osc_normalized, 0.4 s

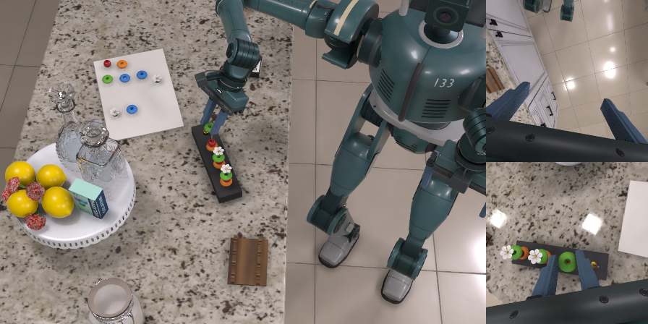R 413 -385 129, 47 -15 -87, -29 -96 1, 28. L 434 207 353, 0 0 -100, 0 100 0, 110. Base. Camera 1266 259 1526, -48 -31 -83, -55 84 0

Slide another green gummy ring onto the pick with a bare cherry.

[-0.001, 0.023, -0.047, 0.003, -0.008, 0.012, 0.68, 0.000, 0.000, 0.000, 0.000, 0.000, 0.000, -1.00, 0.000, 0.000, 0.000]
